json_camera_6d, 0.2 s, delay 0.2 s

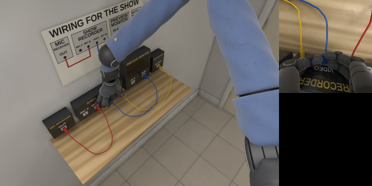R -157 41 1014, -12 52 84, -67 58 -46, 8, tips 0 -19 159, 15 6 157, -15 16 160. Base. Camera 850, 0 -69 -72
{"arm": {"position": [-0.157, 0.041, 1.014], "rotation": [0.731, 0.623, -0.277, -0.671, 0.583, -0.458], "gripper": 0.008, "thumb": [0.000, -0.019, 0.159], "index": [0.015, 0.006, 0.157], "middle": [-0.015, 0.016, 0.160]}, "base": [0.000, 0.000, 0.000]}

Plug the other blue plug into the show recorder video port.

{"arm": {"position": [-0.156, 0.042, 1.015], "rotation": [0.732, 0.622, -0.278, -0.670, 0.584, -0.458], "gripper": 0.014, "thumb": [0.000, -0.023, 0.159], "index": [0.015, 0.010, 0.157], "middle": [-0.015, 0.020, 0.161]}, "base": [0.000, 0.000, 0.000]}
